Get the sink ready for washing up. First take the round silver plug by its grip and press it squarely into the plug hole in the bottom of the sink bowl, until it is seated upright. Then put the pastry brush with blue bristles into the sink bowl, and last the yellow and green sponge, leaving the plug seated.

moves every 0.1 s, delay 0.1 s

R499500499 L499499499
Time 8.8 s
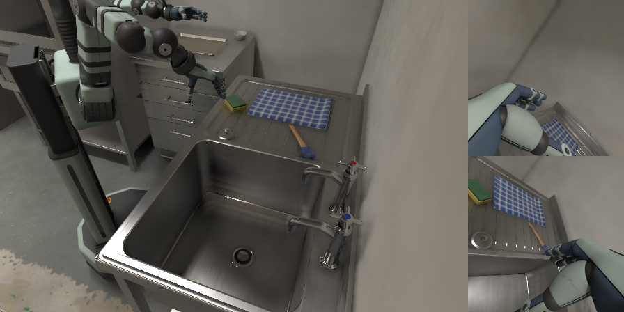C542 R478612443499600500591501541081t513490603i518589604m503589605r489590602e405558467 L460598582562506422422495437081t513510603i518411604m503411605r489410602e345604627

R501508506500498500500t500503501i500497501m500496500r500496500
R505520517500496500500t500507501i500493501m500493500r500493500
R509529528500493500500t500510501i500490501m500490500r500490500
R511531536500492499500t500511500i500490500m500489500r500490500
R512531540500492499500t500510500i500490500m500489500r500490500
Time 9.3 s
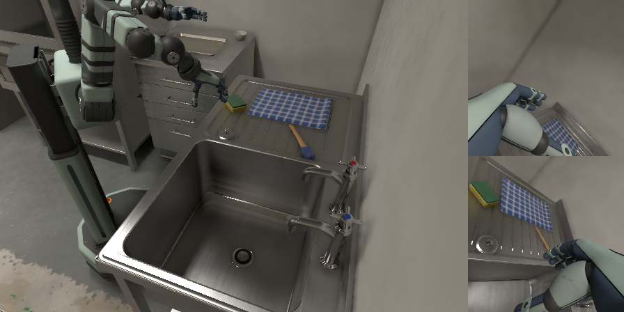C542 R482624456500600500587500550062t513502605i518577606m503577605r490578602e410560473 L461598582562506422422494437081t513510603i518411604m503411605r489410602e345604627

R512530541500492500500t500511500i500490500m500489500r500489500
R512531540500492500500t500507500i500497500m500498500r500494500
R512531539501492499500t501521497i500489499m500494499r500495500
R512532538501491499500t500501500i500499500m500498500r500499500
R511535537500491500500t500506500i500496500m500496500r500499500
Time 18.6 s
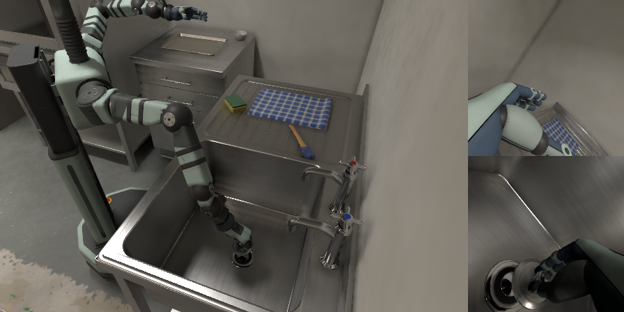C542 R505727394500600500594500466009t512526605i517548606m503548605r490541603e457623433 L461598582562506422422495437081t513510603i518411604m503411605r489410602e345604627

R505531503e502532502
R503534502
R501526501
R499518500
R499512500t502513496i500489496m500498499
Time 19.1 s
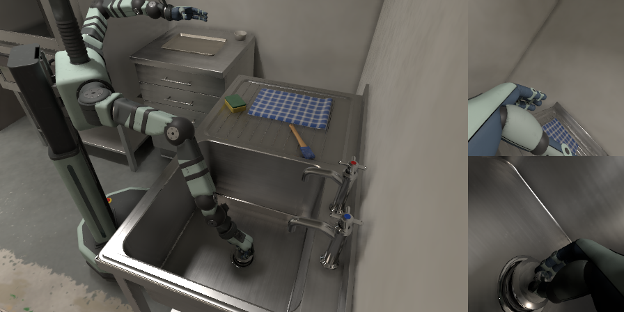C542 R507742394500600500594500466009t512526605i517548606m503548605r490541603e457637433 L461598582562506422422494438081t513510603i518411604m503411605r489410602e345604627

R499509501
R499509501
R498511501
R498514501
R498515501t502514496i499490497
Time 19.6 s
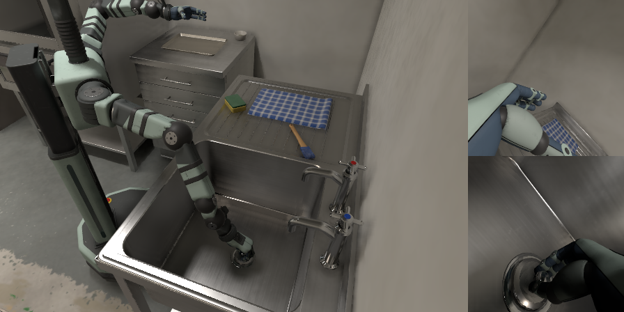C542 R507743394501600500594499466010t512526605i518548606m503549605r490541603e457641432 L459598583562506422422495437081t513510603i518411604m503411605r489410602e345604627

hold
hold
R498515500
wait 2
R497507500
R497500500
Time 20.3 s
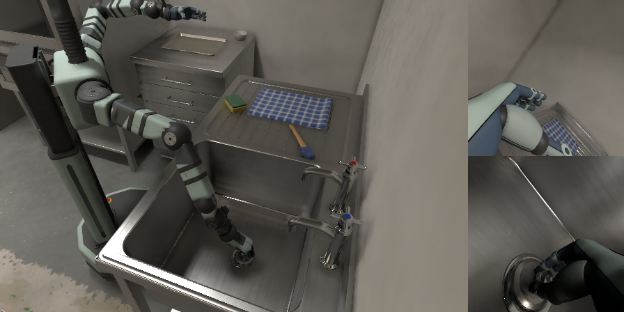C542 R507743394501600500594499466010t511526605i517548606m503549605r490541603e457641432 L459598583562506422422495437081t513510603i518411604m503411605r489410602e345604627

R498498501
hold
hold
hold
hold
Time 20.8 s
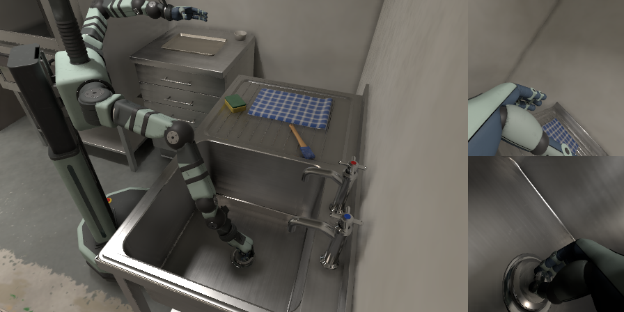C542 R507743394500600500594500466009t512526605i517548606m503549605r490541603e457639433 L461598582562506422422495437081t513510603i518411604m503411605r489410602e345604627

R499499500
hold
R499499499
hold
hold
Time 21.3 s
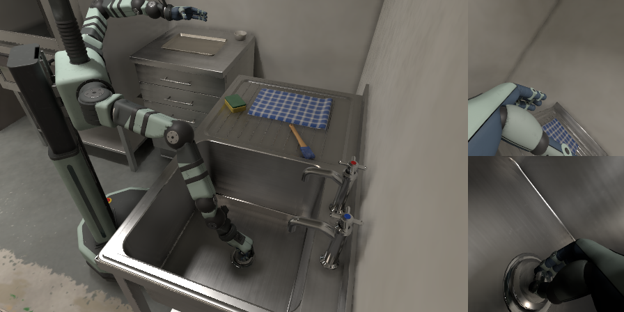C542 R507743394500600500594500466009t512526605i517548606m503549605r490541603e457639432 L461598582562506422422495437081t513510603i518411604m503411605r489410602e345604627

hold
Rt501507498i500495498m500498499
R499498500t499500500i500499500m500499500
Rt500499500i500501500m500501500r500501500
hold
R499498501t501500500i500501500m500502500r500502500
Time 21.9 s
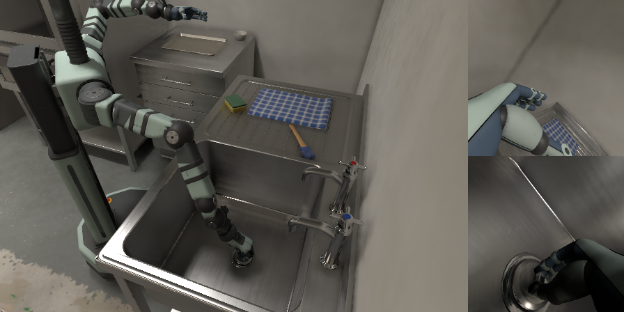C542 R507743394500600500594500466013t511524605i518549606m503550605r490542602e457639432 L461598582562506422422495437081t513510603i518411604m503411605r489410602e345604627

R499496501t501499500i500501500m500502500r500502500
R499491500t501495500i499505500m500506500r500506500
R499484500t501493499i499512498m501509499r500508499
R499474500t501492499i500514498m501511499r500516500
R499467501t500492500i500511499m500510500r500517500
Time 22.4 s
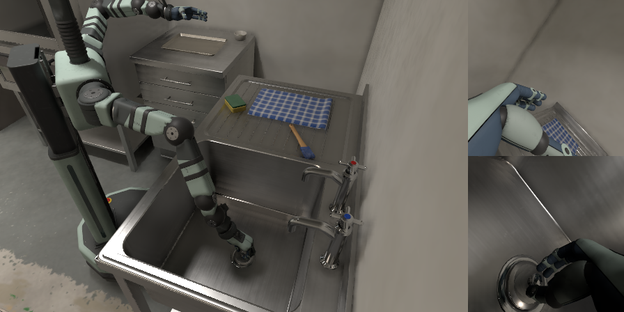C542 R507737394500600500594500466029t512518604i517560605m503559605r490552602e458632433 L461598582562506422422495437081t513510603i518411604m503411605r489410602e345604627

R499465500i501506500
R499467500t500498500r500507500
R499479500m500501500
R499492500
hold
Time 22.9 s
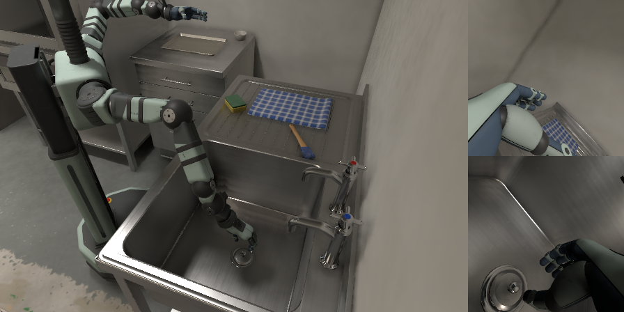C542 R507724394500600500594500466039t512514604i518565605m503566605r489565602e458621434 L460598582562506422422495437081t513510603i518411604m503411605r489410602e345604627

hold
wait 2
Rt500497500i499503501m500496499r500499500
Rt500490501i498511501m501483490r500488495
Rt500482500i496518500m502473473r501472479
Rt501480499i496519498m502478465r502471463
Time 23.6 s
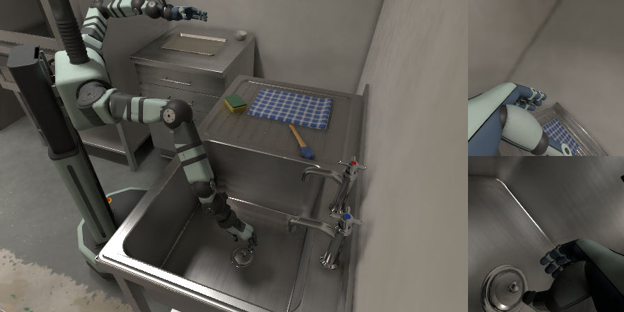C542 R507724394500600500594500466043t512507605i516573606m504553599r490557599e458621434 L461598582562506422422495437081t513510603i518411604m503411605r489410602e345604627

Rt501485498m501489473r500482464
Rr501495479
Rm500498494r501499491
Rm500500496r501500495
R499496500t500501500i500499500r500501496
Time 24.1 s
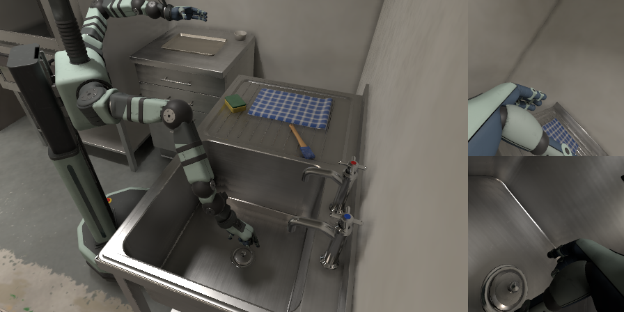C542 R507724394500600500594500466060t513489603i513589604m505536565r492533559e458621434 L461598582562506422422495437081t513510603i518411604m503411605r489410602e345604627

R499481501t500505501i500495501m500501498
R500465502t500508501i500492500
R501452504498499500500t500509497i500491496
R501447505497497500500t499510491i499490491
R503444507495494500500t499510488i499491488
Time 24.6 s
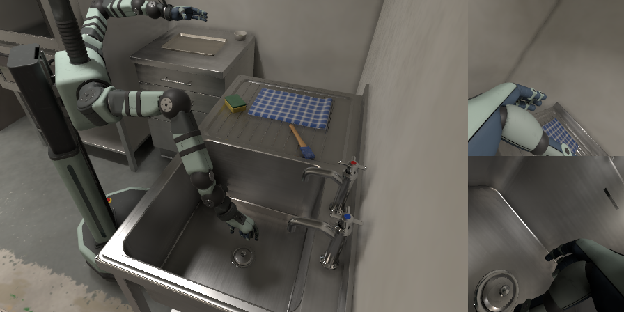C542 R507710395500600499595499468045t513499603i513577602m505537562r491534556e456607439 L461598582562506422422495437081t513510603i518411604m503411605r489410602e345604627

R504445510494492500500t500510490i500491491
R507446513494492499500t501510494i501491495
R509448516494492499500t500506499i501495500m500500499r500500499
R512449519493491500500t499497500i500499500m501500500r501500500e492475529
R513452523493492500500t500499499i500499500r501500500
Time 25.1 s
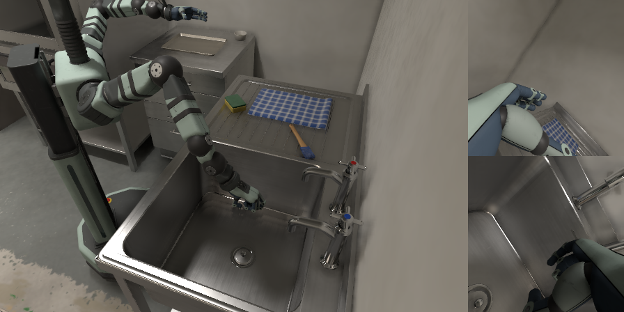C542 R512679402502599487598495483026t513512592i513565592m505537562r492534555e451590451 L460598582562506422422495437081t513510603i518411604m503411605r489410602e345604627

R516455527493492500500t500501498m500500501r500500501
R519458530494492499500r499500500
R522462534494491499500t500504500i500499500
R524467538493491500500t501509499i502490497m500500498r500500498
R525473540493492500500t500499500i500500499m500499500r501500500
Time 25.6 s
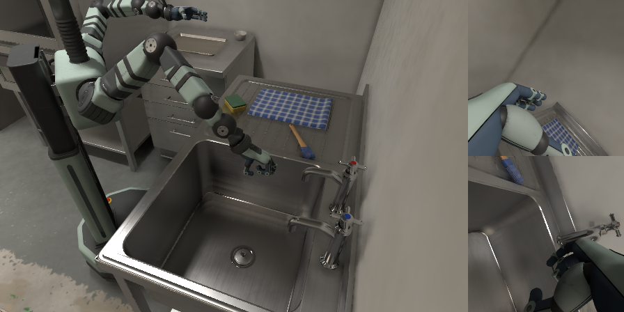C542 R523659418506597476600494499020t513516590i514561591m505537562r491534555e446583466 L460598582562506422422495437081t513510603i518411604m503411605r489410602e345604627

R527478542494492499500t500499500i500501500m500499500
R528484544494492499500i499505501m500500501r500500501
R529489545493491499500
R530494546493491499500
R529499546494492499500
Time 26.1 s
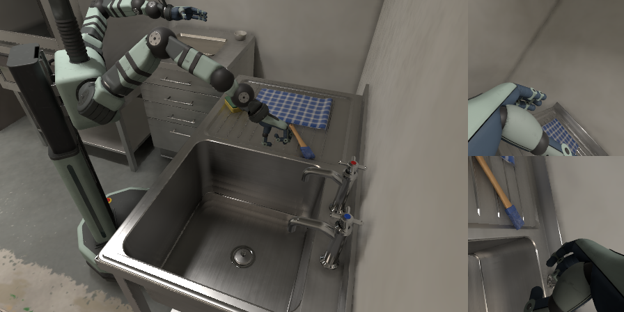C542 R537652438511594467599493513022t513515590i514563591m505536563r492534555e447587477 L460598582562506422422494437081t513510603i518411604m503411605r489410602e344604627

R529504546494492499500
R529508544493492499500
R528514544493491499500
R527519541494491499500
R521523532495493499500
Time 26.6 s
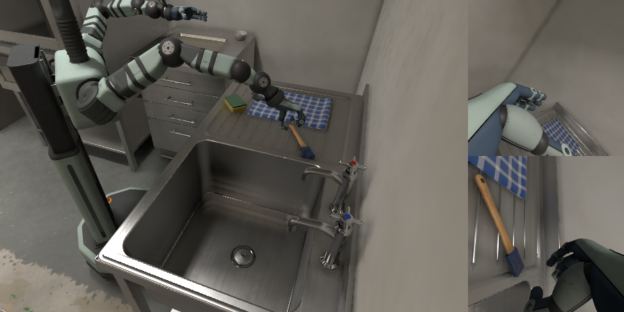C542 R553656462517589458596495529022t513515590i513563591m505537563r492534556e453600482 L460598582562506422422494437081t513510603i518411604m503411605r489410602e344604627

R514523522496494500500
R506515511497496500500
R501505503
R499499500500500499500
R498499499
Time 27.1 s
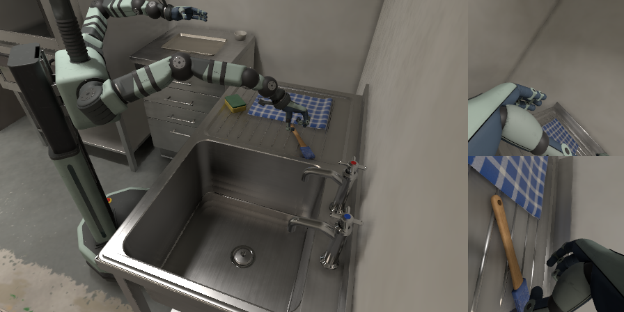C542 R558663470520587454593497536022t513515590i513563591m505537563r492534556e456607483 L460598582562506422422494437081t513510603i518411604m503411605r489410602e344604627

hold
hold
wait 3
R498499498
hold
hold
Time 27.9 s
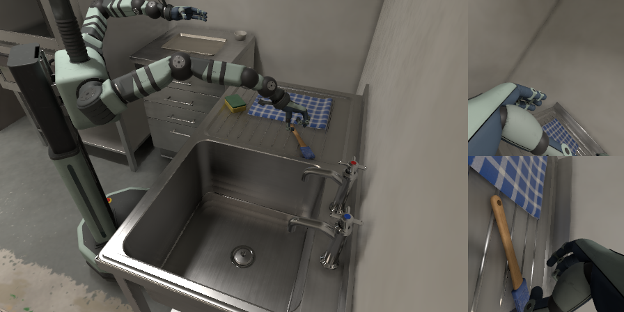C542 R558663469520587454594496535022t513515590i513563591m505537563r492534556e456607483 L460598582562506422422494437081t513510603i518411604m503411605r489410602e344604627

hold
R503516499500499500500
R507530499500498500500
R506534498
R503525499
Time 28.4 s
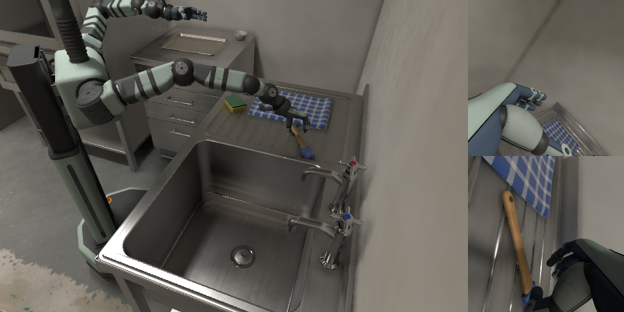C542 R561673469521587455593497537022t513515590i513563591m505537563r492534556e458614481 L461598582562506422422494437081t513510603i518411604m503411605r489410602e344604627

R499519500500499499500
R498514500
R498508499
hold
R499501499
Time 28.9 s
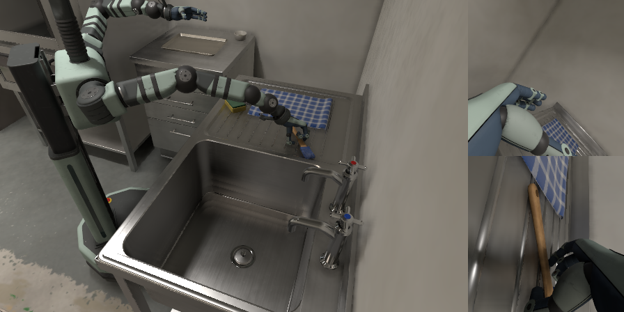C542 R561679469522586455593496538022t513515590i513563591m505537563r492534556e459618481 L460598582562506422422495437081t513510603i518411604m503411605r489410602e344604627

Rt501500500
hold
R498502499t502500501
R498504499
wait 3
Rt502502501i500497500
Rt502504501i501495500
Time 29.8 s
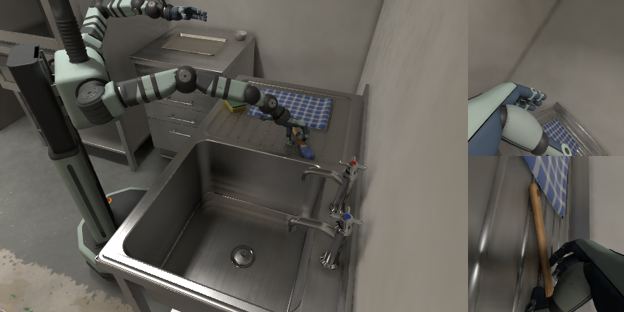C542 R561679469522586455593496538021t512516590i514563591m505537563r492534556e459618481 L460598582562506422422495437081t513510603i518411604m503411605r489410602e344604627

hold
Ri500495500
Rt502503501i500495501
hold
R499504499t502503500i501495500
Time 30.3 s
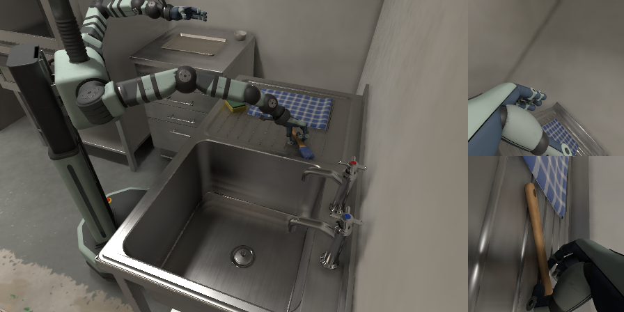C542 R561679469522586455593496538014t513520590i514557592m505537563r492534556e459618481 L460598582562506422422495437081t513510603i518411604m503411605r489410602e344604627

Rt502503500i501495500
Rt502503500i501495500
Rt501503501i500495500
Rt501500501i500499500
Rt501501500i501497499m500500499r500500499
Rt501503498i501495497m500500497r500500497
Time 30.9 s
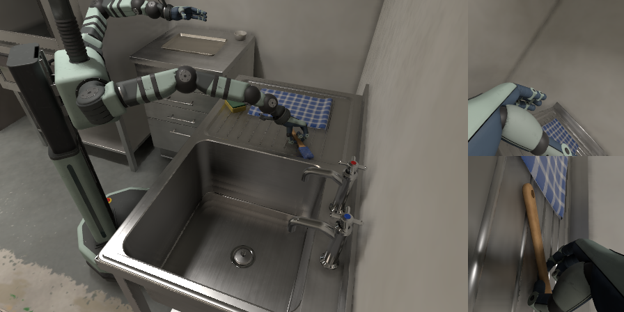C542 R561679469522586455593496538009t513524590i515553592m505537562r492534555e459618481 L460598582562506422422495437081t513510603i518411604m503411605r489410602e344604627

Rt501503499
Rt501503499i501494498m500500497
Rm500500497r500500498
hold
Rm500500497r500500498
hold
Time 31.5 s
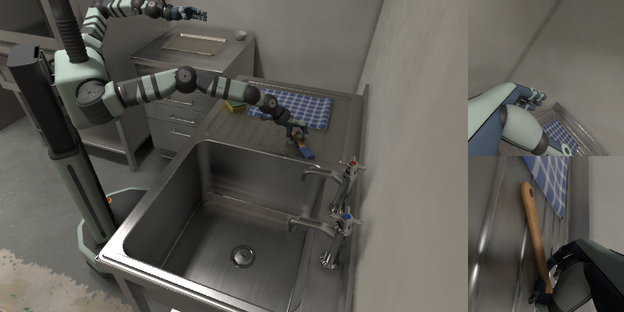C542 R561679469522586455593496538007t513525590i515553591m505537556r492534551e459618481 L460598582562506422422495437081t513510603i518411604m503411605r489410602e344604627

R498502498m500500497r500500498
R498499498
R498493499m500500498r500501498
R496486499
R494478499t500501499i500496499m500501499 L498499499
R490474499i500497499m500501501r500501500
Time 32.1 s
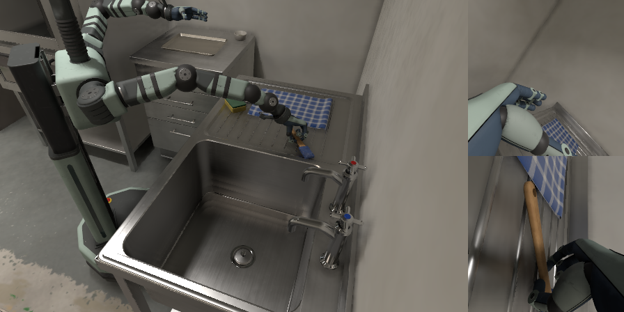C542 R560676469522586455593496538007t515525590i515552591m505537553r492535548e458614482 L461598582562506422422494437081t513510603i518411604m503411605r489410602e344604627

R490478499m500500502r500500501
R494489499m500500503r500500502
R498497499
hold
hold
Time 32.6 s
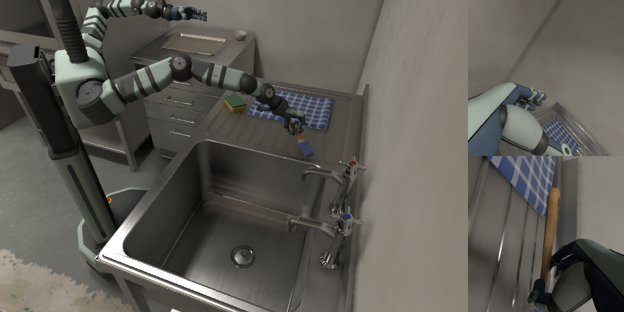C542 R558669469522586455593496538008t515525590i515552592m505537556r492535550e456609484 L460598582562506422422494437081t513510603i518411604m503411605r489410602e344604627

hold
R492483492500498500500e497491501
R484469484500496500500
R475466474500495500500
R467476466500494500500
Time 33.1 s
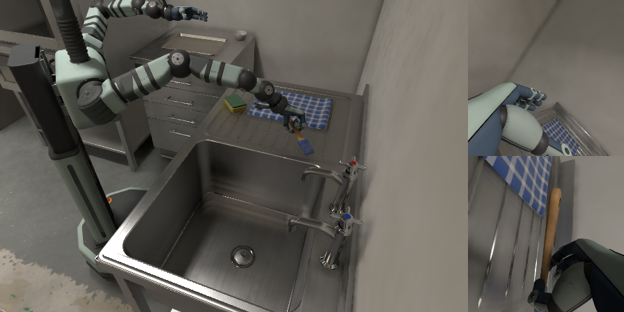C542 R554662465524586455591496541008t515525590i515552592m505537556r492535550e452600485 L461598582562506422422494437081t513510603i518411604m503411605r489410602e344604627

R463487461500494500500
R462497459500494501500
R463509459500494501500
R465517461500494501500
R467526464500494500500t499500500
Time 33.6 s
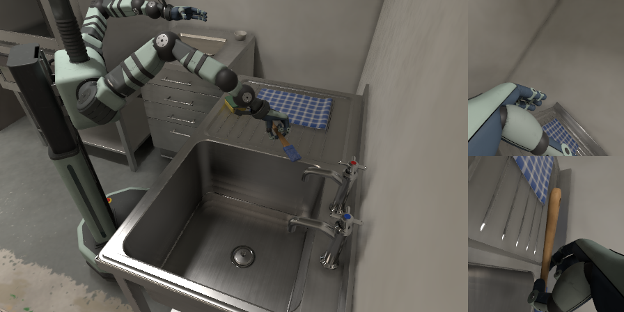C542 R535659445528586458586496551008t515525590i515552592m505537556r492535550e448589480 L460598582562506422422495437081t513510603i518411604m503411605r489410602e344604627

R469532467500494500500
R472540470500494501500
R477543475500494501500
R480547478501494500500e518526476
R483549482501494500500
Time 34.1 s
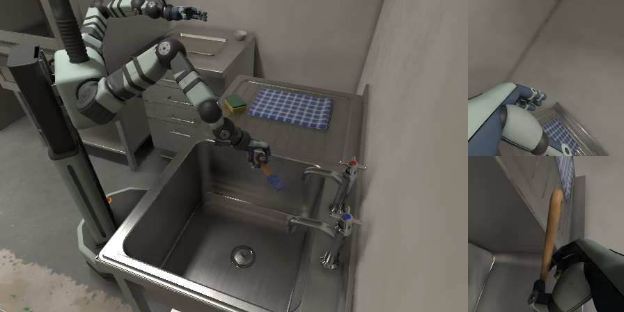C542 R522678430532587462580497560008t514524590i515552592m505537556r492535550e454596469 L460598582562506422422495437081t513510603i518411604m503411605r489410602e344604627

R485551484500494500500
R487552487500494500500
R490552490500494500500
R492553492500494500500
R494554495500495500500
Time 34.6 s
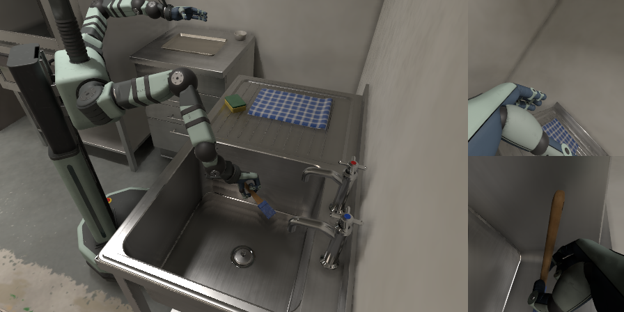C542 R515705423536587466573497568008t514524590i515552592m505537556r492535550e462616456 L460598582562506422422495437081t513510603i518411604m503411605r489410602e344604627

R495554496500497500500
R496554497
R497553499t500502499i501497499
R499546500t500503499m500500499r500500499
R499540500i501496498
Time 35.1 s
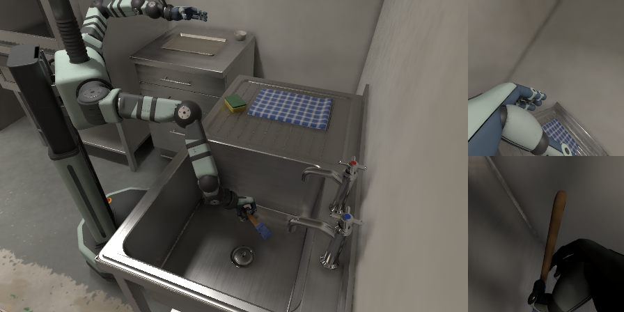C542 R514734422537587467571497571008t514524590i515552592m505537556r492535550e462638449 L461598582562506422422495437081t513510603i518411604m503411605r489410602e344604627

R499529500t499504498m500500498r500501498
R499521501i500495498m500500498
R499516501t500504498r500501498
R499514501t500502499i500496499r499500500
R499508500m500500501r500499501
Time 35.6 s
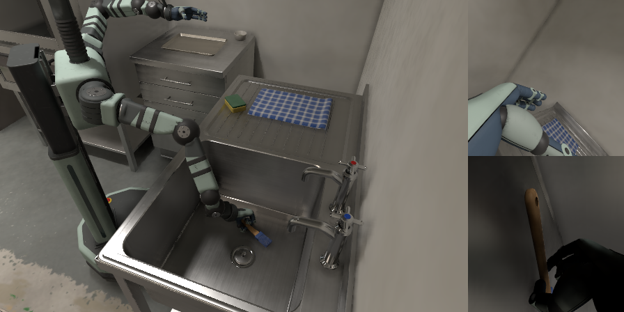C542 R513748422537587467571497571007t513525590i515552592m505537554r492536548e459649447 L460598582562506422422495437081t513510603i518411604m503411605r489410602e344604627

R499503500m500500502r500499502
R498502500500500500500m500500503r500499502
Ri501496499
Rt500503499m500499500
Rt500502499m500500499r500500499
Rt500501500i500499500
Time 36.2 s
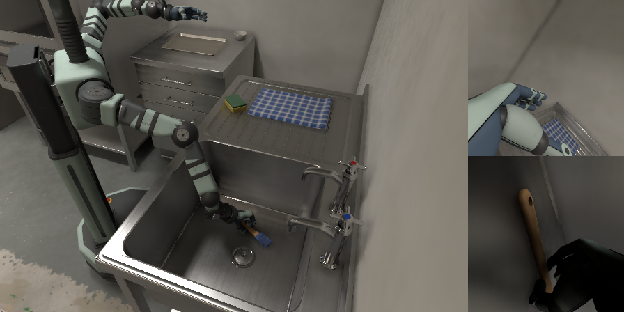C542 R514748422538586467571496571007t513525590i515552591m505537556r491535549e459649446 L460598582562506422422495437081t513510603i518411604m503411605r489410602e345604627

R498501500t500499500i500501500m500501500r500501500
R498499500m500500501r500500501
R499496500t500499500i500501500
R499485500t500498500i500501500
R499473500t499496500i499503500
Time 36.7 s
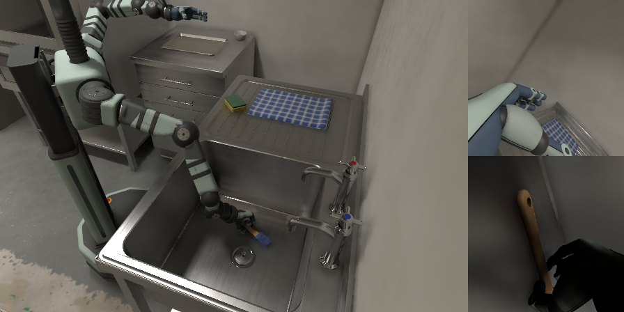C542 R513746422537587467571497571009t513523590i515553592m505537556r491535550e460647447 L461598582562506422422494437081t513510603i518411604m503411605r489410602e344604627

R499461500t500493500i499508500m500500502r500500501
R499458500t500491500i499510500m500500504r500499503
R499470500t500493500i499509500r500499504
Rm500500503
Rt500499500r500500502
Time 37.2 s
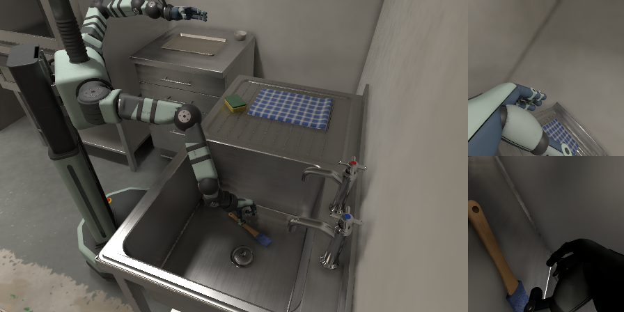C542 R513731422537587467571496571025t513513590i513565592m505537561r491534554e462634450 L460598582562506422422495437081t513510603i518411604m503411605r489410602e344604627

Rm500500502
Rr500500501
hold
R499499501
R500499501
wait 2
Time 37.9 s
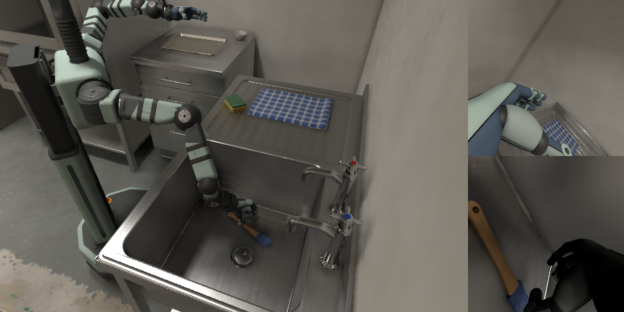C542 R514731422537587467571496571026t513513590i513565592m505537562r491534555e462634450 L460598582562506422422495437081t513510603i518411604m503411605r489410602e344604627

R499499501
hold
Rt500500501i500501501
Rt501497507i500506508m499500510r500499504
Rt502489512i501515512m498511529r500501521
Rt501481511i503518510m498537539r498522542
Rt500482506i504513505m499549530r498546542
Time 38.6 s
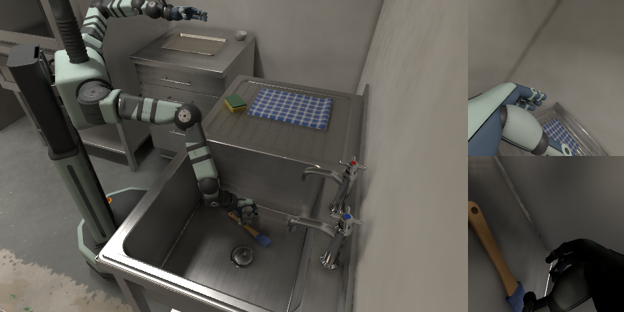C542 R514731422537587467571496571050t514502602i514581604m504548593r491535579e462634450 L460598582562506422422495437081t513510603i518411604m503411605r489410602e344604627

Rt500487501m500540512r498553523
Rt499494500i502503500r500532505
Rm500508500r500516498
Rm500503500r500507498
Rt499500500
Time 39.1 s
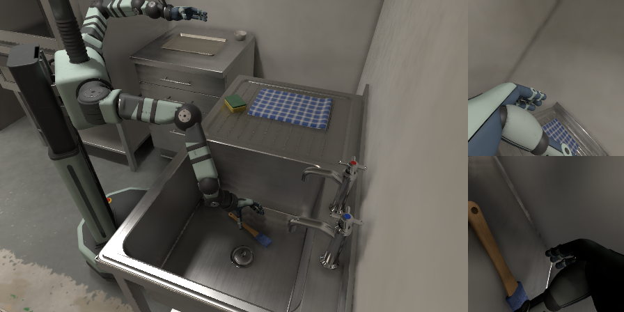C542 R514731422537587467571496571081t513490603i518588605m503589605r489589602e462634450 L460598582562506422422495437081t513510603i518411604m503411605r489410602e344604627

R499489500
R499471500
R499454502501500500500
R498445504503500502500
R498441507507501504500
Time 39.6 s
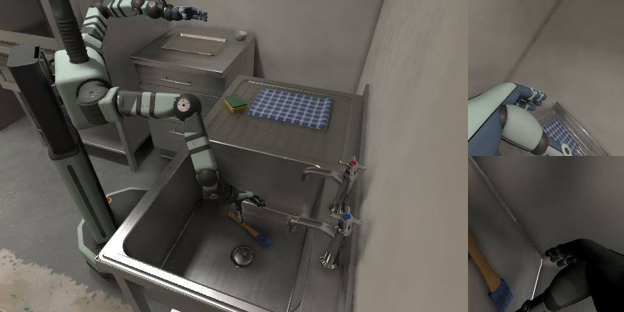C542 R513712424536588470571495571081t513489603i518588605m503589605r489590602e462622453 L461598582562506422422495437081t513510603i518411604m503411605r489410602e344604627

R498441509510502506500
R498443513512502507500
R498443516513502508500
R497446520513502508500e488466506
R496447524514502508500
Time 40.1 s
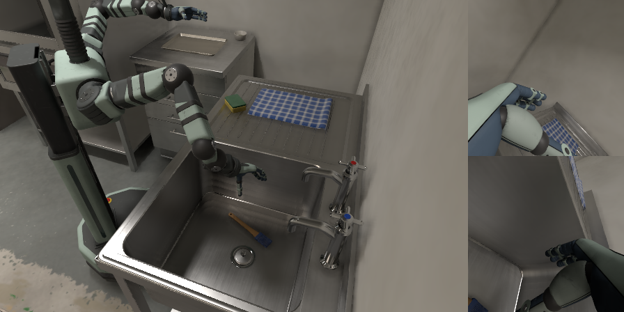C542 R513687431525596487574490567081t513489603i518588605m503589605r489590602e457600455 L460598582562506422422495437081t513510603i518411604m503411605r489410602e344604627

R496450529514502507500e481464503
R496453533513502507500e479465503
R495455537513501507500e478468504
R494459540513501508500e479472504
R494464544513502508500
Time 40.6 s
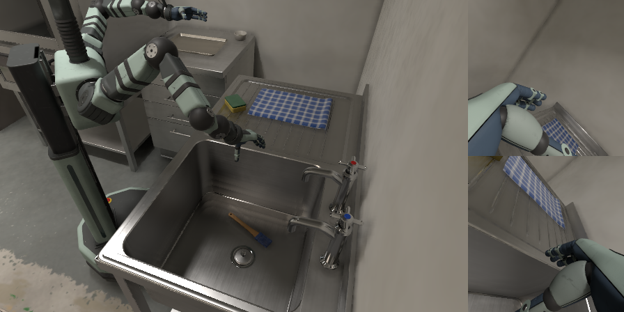C542 R510663450512599510578485561081t513489603i518588605m503589605r489590602e446583457 L460598582562506422422495437081t513510603i518411604m503411605r489410602e344604627

R495469547513502507500
R494474550513502507500
R493477552514502507500
R493482552514502507500
R493485554514501507500
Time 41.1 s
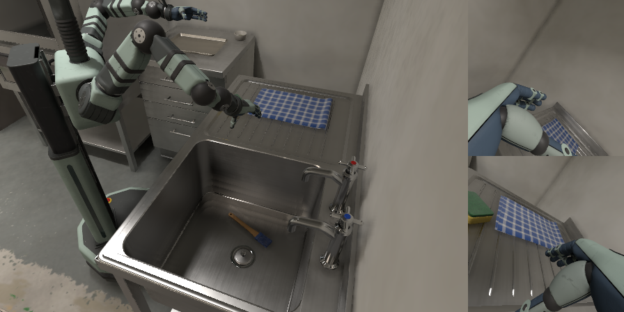C542 R507649479498594535583482553081t513489603i518588605m503589605r489590602e439575464 L460598582562506422422494437081t513510603i518411604m503411605r489410602e345604627

R493490554513501508500
R493494555513502507500
R493498555513502507500
R493502556513502507500
R493507555513502507500e506510520
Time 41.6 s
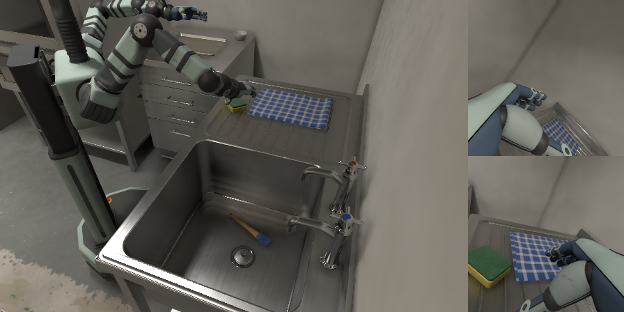C542 R504647506489584553586481547081t513489603i518588605m503589605r489590602e437575472 L460598582562506422422494437081t513510603i518411604m503411605r489410602e344604627

R493512554513502507500e509514521
R494517548513502507500
R495521537511501506500
R497518522508501504500
R498509508
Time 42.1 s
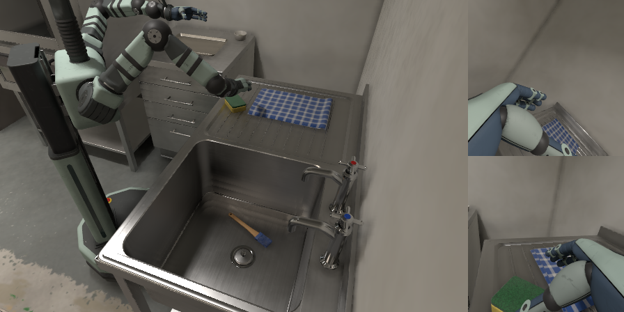C542 R501655529482570569589483541081t513489603i518588605m503589605r489590602e443582480 L461598582562506422422494437081t513510603i518411604m503411605r489410602e344604627

R499502501
hold
R499499499
hold
hold
R500499497
